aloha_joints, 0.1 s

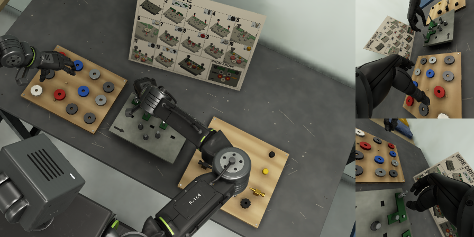R joints 86 26 -104 99 57 -43 44, 526 22 121, 2 2 -100, 70 71 3, 24, tips 13 21 105, 20 58 105, 5 57 105, -8 34 55, -18 33 49. L joints 72 81 -87 117 87 -42 -11, 450 282 143, 0 0 -100, -71 71 0, 81, tips 13 10 103, 18 -89 104, 3 -90 105, -11 -90 102, -24 -88 86. Torso joints 810. Base. Camera 34 -251 1396, 35 10 -93, 46 -89 8
[1.263, 1.410, -1.519, 2.050, 1.527, -0.732, -0.192, 1.00, 0.013, 0.010, 0.103, 0.018, -0.089, 0.104, 0.003, -0.090, 0.105, -0.011, -0.090, 0.102, -0.024, -0.088, 0.086, 1.493, 0.462, -1.821, 1.732, 0.988, -0.748, 0.760, 0.29, 0.013, 0.021, 0.105, 0.020, 0.058, 0.105, 0.005, 0.057, 0.105, -0.008, 0.034, 0.055, -0.018, 0.033, 0.049, 0.810, 0.000, 0.000, 0.000]

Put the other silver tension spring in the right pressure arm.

[1.264, 1.410, -1.519, 2.051, 1.526, -0.733, -0.191, 1.00, 0.013, 0.010, 0.103, 0.018, -0.089, 0.104, 0.003, -0.090, 0.105, -0.011, -0.090, 0.102, -0.024, -0.088, 0.086, 1.526, 0.668, -1.828, 1.901, 1.004, -0.749, 0.717, 0.30, 0.013, 0.021, 0.105, 0.020, 0.058, 0.105, 0.005, 0.057, 0.105, -0.008, 0.033, 0.056, -0.018, 0.033, 0.050, 0.810, 0.000, 0.000, 0.001]
